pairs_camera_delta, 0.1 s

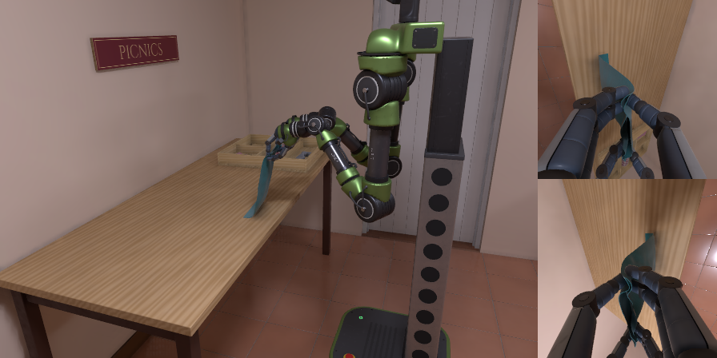R 42 -132 1689, -59 69 41, 75 66 -3, 0, tips 0 -6 146, 12 5 147, -12 5 148. L 4 -93 1578, -54 64 54, -73 -68 7, 0, tips 0 5 147, 12 -6 147, -12 -6 148. Base. Camera 726, -3 -94 -34

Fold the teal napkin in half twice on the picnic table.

R: position x=-1 y=-26 z=-9 rotation rx=-1.0 ry=+1.1 rz=-2.8 thumb thumb_x=+0 thumb_y=+18 thumb_z=-9 index index_x=+0 index_y=-12 index_z=-6 middle middle_x=+0 middle_y=-16 middle_z=-8 | L: position x=+0 y=-25 z=-9 rotation rx=-1.1 ry=+1.0 rz=-2.8 grip=+1 thumb thumb_x=+0 thumb_y=-19 thumb_z=-9 index index_x=+0 index_y=+14 index_z=-6 middle middle_x=+0 middle_y=+15 middle_z=-7 | base forward=+0 left=+0 turn_left=+0.0
